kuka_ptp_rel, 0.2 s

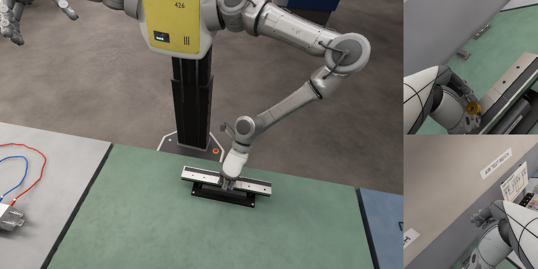R joints 103 68 -53 121 -109 92 -31, 559 -100 1512, 58 62 -53, 65 -74 -17, 104, tips 9 -10 133, 25 112 135, 7 113 135, -11 113 131. L joints 65 79 -118 122 -5 -38 109, 510 329 960, 0 1 -100, -98 17 0, 21, tips 15 -31 133, 24 -68 135, 6 -69 135, -12 -65 132. Torso joints 890. Camera 911 333 1727, -60 -16 -79, -27 96 2

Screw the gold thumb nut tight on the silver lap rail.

L: PTP_REL {A1 -0.56, A2 1.31, A3 2.40, A4 -8.31, A5 -7.31, A6 23.50, A7 -12.02}
L: GRIP(5.7)
L: SET_thumb({thumb_x -1.0, thumb_y 6.0, thumb_z 2.1})
L: SET_index({index_x 0.2, index_y -3.3, index_z 0.5})
L: SET_middle({middle_x 0.1, middle_y -2.5, middle_z 0.1})
